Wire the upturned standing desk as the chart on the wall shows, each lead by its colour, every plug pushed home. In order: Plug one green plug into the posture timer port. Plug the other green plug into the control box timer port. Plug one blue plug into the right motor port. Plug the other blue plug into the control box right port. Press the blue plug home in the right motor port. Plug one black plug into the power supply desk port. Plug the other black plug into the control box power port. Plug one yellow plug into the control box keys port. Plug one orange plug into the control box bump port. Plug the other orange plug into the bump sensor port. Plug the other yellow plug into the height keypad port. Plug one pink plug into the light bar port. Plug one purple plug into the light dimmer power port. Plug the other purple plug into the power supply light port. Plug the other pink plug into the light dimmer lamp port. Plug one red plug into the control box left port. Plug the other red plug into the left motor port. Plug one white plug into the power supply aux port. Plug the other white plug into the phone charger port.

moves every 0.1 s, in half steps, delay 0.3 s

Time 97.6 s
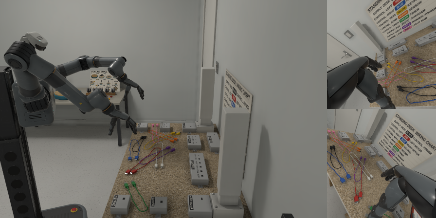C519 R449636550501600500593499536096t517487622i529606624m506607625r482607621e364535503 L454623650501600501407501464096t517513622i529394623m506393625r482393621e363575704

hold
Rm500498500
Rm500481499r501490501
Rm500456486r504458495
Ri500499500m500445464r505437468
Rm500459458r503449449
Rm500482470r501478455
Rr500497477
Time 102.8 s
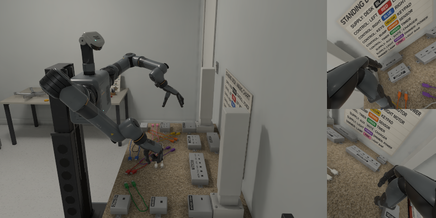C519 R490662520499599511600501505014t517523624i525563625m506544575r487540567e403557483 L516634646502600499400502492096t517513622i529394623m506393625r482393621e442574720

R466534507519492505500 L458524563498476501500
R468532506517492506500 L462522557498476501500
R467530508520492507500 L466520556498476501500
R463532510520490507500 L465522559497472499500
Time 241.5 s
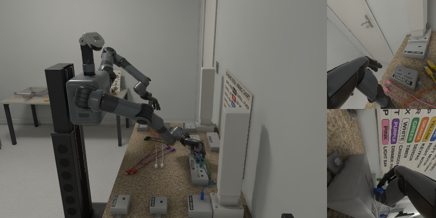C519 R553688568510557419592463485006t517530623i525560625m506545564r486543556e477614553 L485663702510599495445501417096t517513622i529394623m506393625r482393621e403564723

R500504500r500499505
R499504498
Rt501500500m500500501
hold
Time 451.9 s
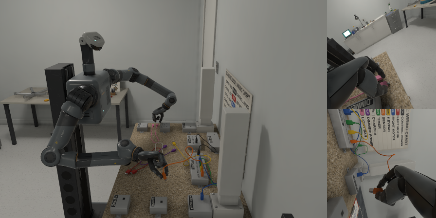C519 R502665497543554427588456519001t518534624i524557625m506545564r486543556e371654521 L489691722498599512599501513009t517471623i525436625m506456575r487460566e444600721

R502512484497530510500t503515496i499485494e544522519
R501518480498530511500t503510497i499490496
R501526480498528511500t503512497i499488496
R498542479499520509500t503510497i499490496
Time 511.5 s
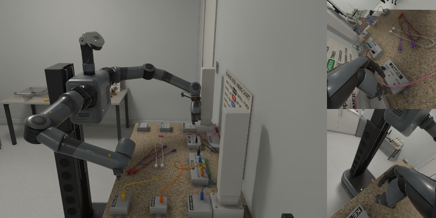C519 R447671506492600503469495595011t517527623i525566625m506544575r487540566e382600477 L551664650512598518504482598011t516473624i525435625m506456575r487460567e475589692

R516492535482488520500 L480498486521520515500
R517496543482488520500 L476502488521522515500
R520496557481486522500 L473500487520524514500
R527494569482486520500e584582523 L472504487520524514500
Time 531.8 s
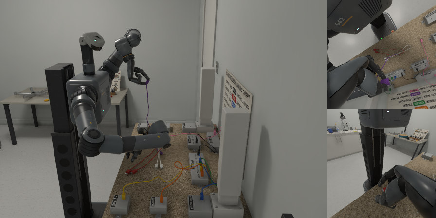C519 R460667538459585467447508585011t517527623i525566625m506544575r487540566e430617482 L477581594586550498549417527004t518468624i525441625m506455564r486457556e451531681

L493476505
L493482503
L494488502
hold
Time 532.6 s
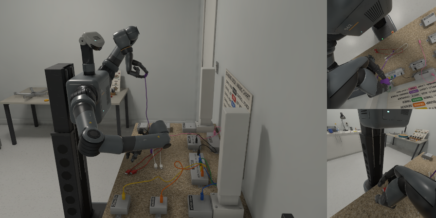C519 R460667538459585467447508585011t517527623i525566625m506544575r487540566e430617482 L475573596586550498549417528004t518468624i525441625m506455564r486457556e448530682

hold
hold
hold
hold
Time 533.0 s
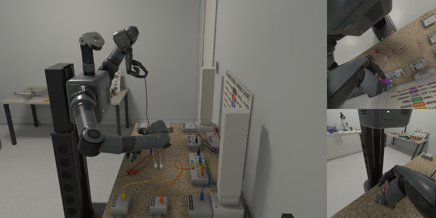C519 R460667538459585467447508585011t517527623i525566625m506544575r487540566e430617482 L475573596586550499549417527004t518468624i525441625m506455564r486457556e448530682

hold
hold
hold
hold
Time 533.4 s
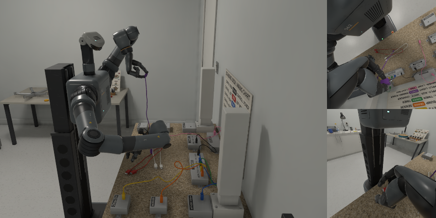C519 R460667538459585467447508585011t517527623i525566625m506544575r487540566e430617482 L475573596586550499549417528004t518468624i525441625m506455564r486457556e448530682

hold
hold
hold
hold
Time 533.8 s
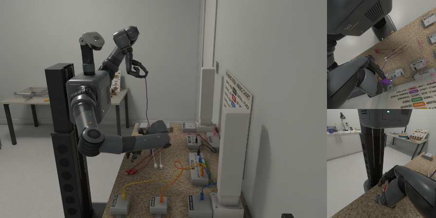C519 R460667538459585467447508585011t517527623i525566625m506544575r487540566e430617482 L475573596586550499549417527004t518468624i525441625m506455564r486457556e448530682

hold
hold
hold
hold
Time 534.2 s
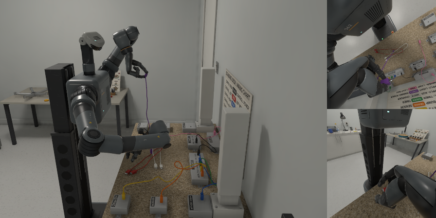C519 R460667538459585467447508585011t517527623i525566625m506544575r487540566e430617482 L475573596586550499549417527004t518468624i525441625m506455564r486457556e448530682

hold
hold
hold
hold
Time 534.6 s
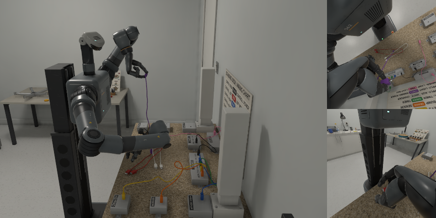C519 R460667538459585467447508585011t517527623i525566625m506544575r487540566e430617482 L475573596586550499549417528004t518468624i525441625m506455564r486457556e448530682

hold
hold
hold
hold
hold
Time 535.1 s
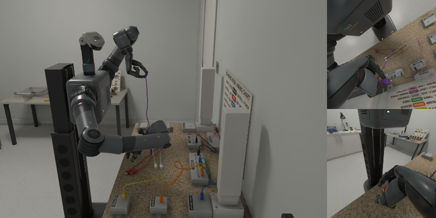C519 R460667538459585467447508585011t517527623i525566625m506544575r487540566e430617482 L475573596586550499549417528004t518468624i525441625m506455564r486457556e448530682

hold
hold
hold
hold
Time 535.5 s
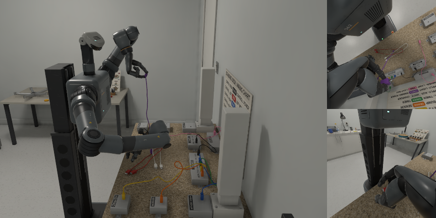C519 R460667538459585467447508585011t517527623i525566625m506544575r487540566e430617482 L475573596586550499549417528004t518468624i525441625m506455564r486457556e448530682

hold
hold
hold
hold
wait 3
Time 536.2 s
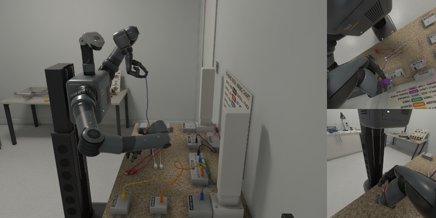C519 R460667538459585467447508585011t517527623i525566625m506544575r487540566e430617482 L475573596586550499549417528004t518468624i525441625m506455564r486457556e448530682

hold
hold
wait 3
Lt502492498i499511496
hold
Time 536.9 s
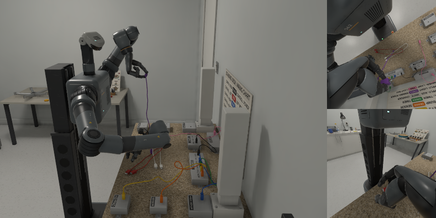C519 R460667538459585467447508585011t517527623i525566625m506544575r487540566e430617482 L475573596586550499549417528004t518468624i525441625m506455564r486457556e448530682

hold
hold
hold
hold
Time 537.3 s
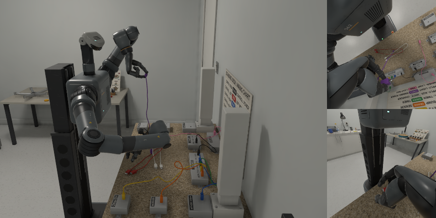C519 R460667538459585467447508585011t517527623i525566625m506544575r487540566e430617482 L475573596586550499549417528004t518469624i525442625m506455564r486457556e448530682

hold
hold
hold
hold
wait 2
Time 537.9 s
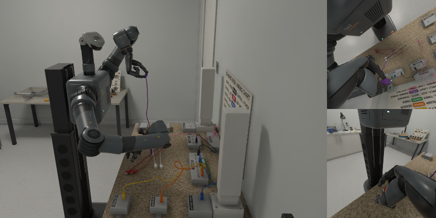C519 R460667538459585467447508585011t517527623i525566625m506544575r487540566e430617482 L475573596586550499549417528004t518469624i524442625m506455564r486457556e448530682

hold
hold
hold
hold
hold
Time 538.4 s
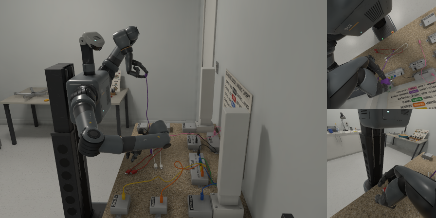C519 R460667538459585467447508585011t517527623i525566625m506544575r487540566e430617482 L475573596586550499549417528004t518469624i524442625m506455564r486457556e448530682

hold
hold
hold
hold
hold
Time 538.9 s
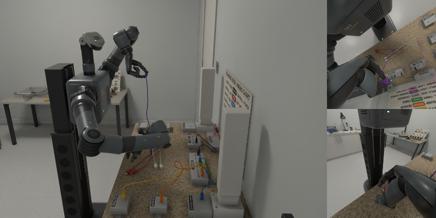C519 R460667538459585467447508585011t517527623i525566625m506544575r487540566e430617482 L475573596586550499549417528004t518469624i524442625m506455564r486457556e448530682

hold
hold
hold
hold
hold
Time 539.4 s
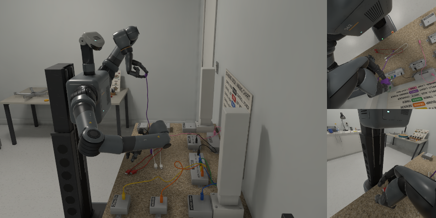C519 R460667538459585467447508585011t517527623i525566625m506544575r487540566e430617482 L475573596586550499549417528004t518469624i524442625m506455564r486457556e448530682

hold
hold
hold
hold
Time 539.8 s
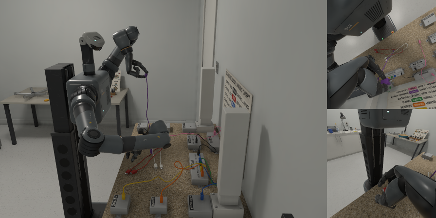C519 R460667538459585467447508585011t517527623i525566625m506544575r487540566e430617482 L475573596586550499549417528004t518469624i524442625m506455564r486457556e448530682

hold
hold
hold
hold
hold
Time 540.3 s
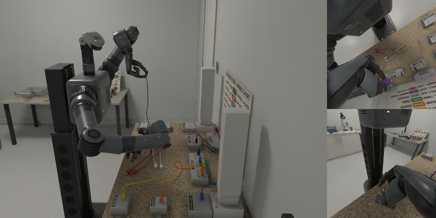C519 R460667538459585467447508585011t517527623i525566625m506544575r487540566e430617482 L475573596586550499549417528004t518469624i524442625m506455564r486457556e448530682

hold
hold
hold
hold
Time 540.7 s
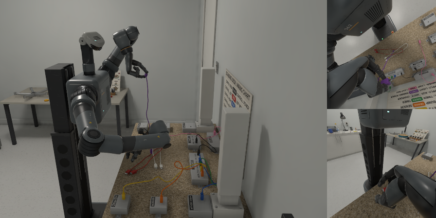C519 R460667538459585467447508585011t517527623i525566625m506544575r487540566e430617482 L475573596586550499549417528004t518469624i524442625m506455564r486457556e448530682

hold
hold
hold
hold
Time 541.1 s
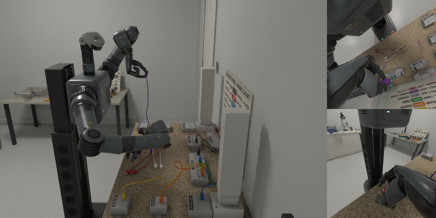C519 R460667538459585467447508585011t517527623i525566625m506544575r487540566e430617482 L475573596586550499549417528004t518469624i524442625m506455564r486457556e448530682

hold
hold
hold
hold
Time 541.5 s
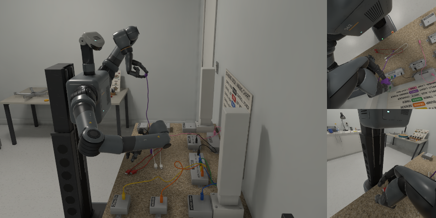C519 R460667538459585467447508585011t517527623i525566625m506544575r487540566e430617482 L475573596586550499549417528004t518469624i524442625m506455564r486457556e448530682

hold
hold
L494498502499510503500
L487498505499522503500
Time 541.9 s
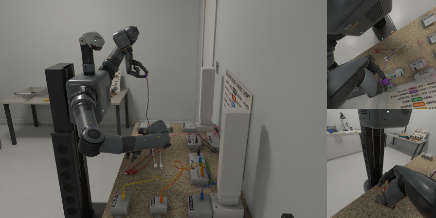C519 R460667538459585467447508585011t517527623i525566625m506544575r487540566e430617482 L475573596586550499549417528004t518469624i524442625m506455564r486457556e448530682

L481496507498530505500
L477494507498534507500
L472490506498536507500t502490497i499511496
L468488506498536505500t502491497i499510496
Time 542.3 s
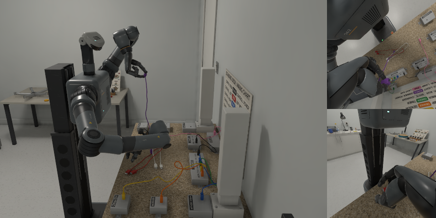C519 R460667538459585467447508585011t517527623i525566625m506544575r487540566e430617482 L473573596585551489553418522004t518469624i524442625m506455564r486457556e448531685

L462484506500530504500
L459484505500522504500
L473490502501512502500i499509497
L492496501
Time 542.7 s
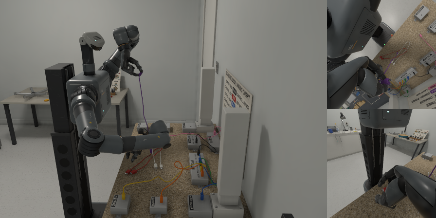C519 R460667538459585467447508585011t517527623i525566625m506544575r487540566e430617482 L467571597577555467560421509004t517469624i524442625m506455564r486457556e448536692

R500500500
hold
hold
hold
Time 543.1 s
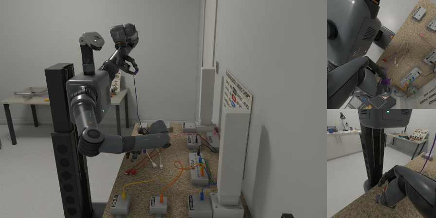C519 R459667538459585467447508585011t517527623i525566625m506544575r487540566e430617482 L462569597573556461562421504004t517469623i524442625m506455564r486457556e447537694

hold
hold
hold
hold
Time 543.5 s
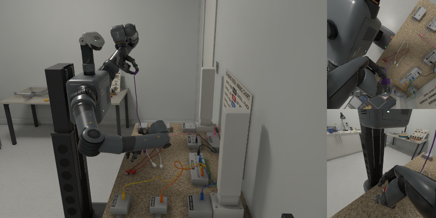C519 R460667538459585467447508585011t517527623i525566625m506544575r487540566e430617482 L463569597573556462562421504004t517469623i524442625m506455564r486457556e447537694

hold
hold
hold
hold
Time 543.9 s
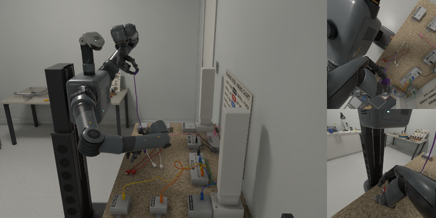C519 R460667538459585467447508585011t517527623i525566625m506544575r487540566e430617482 L463569597573556462562421504004t517469623i524442625m506455564r486457556e447537694

hold
hold
hold
hold
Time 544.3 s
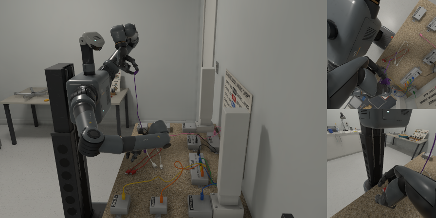C519 R460667538459585467447508585011t517527623i525566625m506544575r487540566e430617482 L463569597573556462562421504004t517469623i524442625m506455564r486457556e447537694

hold
hold
hold
hold
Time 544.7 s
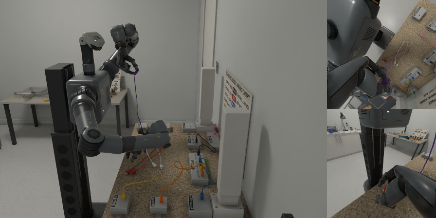C519 R460667538459585467447508585011t517527623i525566625m506544575r487540566e430617482 L463569597573556462562421504004t517469623i524442625m506455564r486457556e447537694

hold
L511506500
L526512501e501504504
L542518503
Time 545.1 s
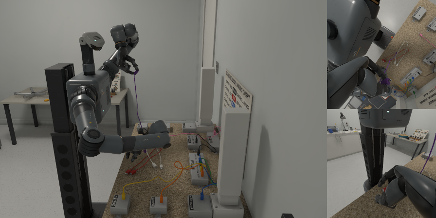C519 R460667538459585467447508585011t517527623i525566625m506544575r487540566e430617482 L463569597573556462562421504004t517469623i524442625m506455564r486457556e447537694

L556520506
L564524510499498498500
L569528512500498496500
L570526514502496493500t503490498i499511496
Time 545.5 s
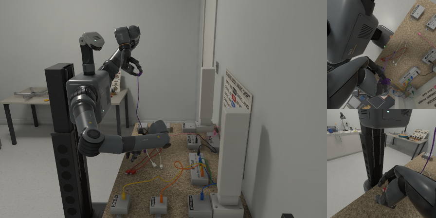C519 R459667538459585467447508585011t517527623i525566625m506544575r487540566e430617482 L469572598573556462562421504004t517469623i524442625m506455564r486457556e448538694

L569522512505494490500
L567522513506492483500t503488497i499513495
L565526513507488478500t503485496i499514494e502496495
L556524513509486473500t503483495i499516493
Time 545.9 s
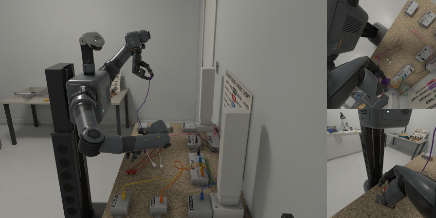C519 R460667538459585467447508585011t517527623i525566625m506544575r487540566e430617482 L484577600576554464559419504004t518469624i524442625m506455564r486457556e451542696

L547518512509484469500t503482494i498518492
L535514508509484469500t504480493i499519491
L526514507509484469500
L521512505511484468500
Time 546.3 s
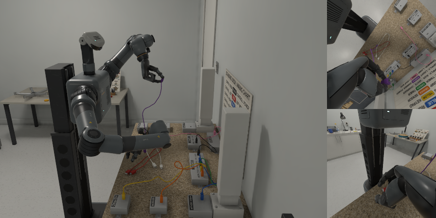C519 R460667538459585467447508585011t517527623i525566625m506544575r487540566e430617482 L498582603587541474544410504003t517469624i524443624m506455564r486457556e453542694

L519510504512484470500t504481494
L516508502510482470500
L514508503509482469500
L511508502509484469500e502476450
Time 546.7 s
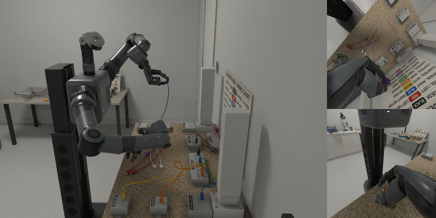C519 R460667538459585467447508585011t517527623i525566625m506544575r487540566e430617482 L504584605596524485524403502003t517468623i524443624m506455564r486457556e453538690

L510508503510484470500
L508506503510484470500
L510506503510484470500
L509508501510484470500t505482494i498517492
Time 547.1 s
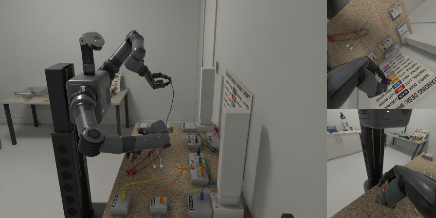C519 R460667538459585467447508585011t517527623i525566625m506544575r487540566e430617482 L508585606600502498502400496003t516468623i524443624m506455564r486457556e455534680

L508506499510484470500t505484495i499516493
L506504500509486473500t505482494i498517492
L504504500507490478500t504488497i499512495
L501502502504494488500t504491498i499509497
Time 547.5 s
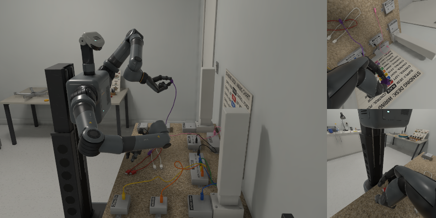C519 R460667538459585467447508585011t517527623i525566625m506544575r487540566e430617482 L510586607597477511478403487003t517468623i524443624m506455564r486457556e457531667

hold
hold
hold
L500500500
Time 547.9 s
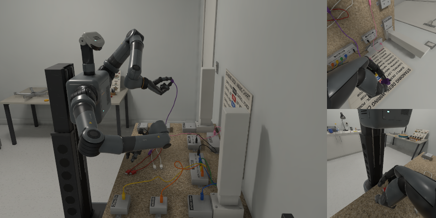C519 R460667538459585467447508585011t517527623i525566625m506544575r487540566e430617482 L510586607592464515467408481004t517469624i524443624m506455564r486457556e458531658

hold
hold
hold
hold
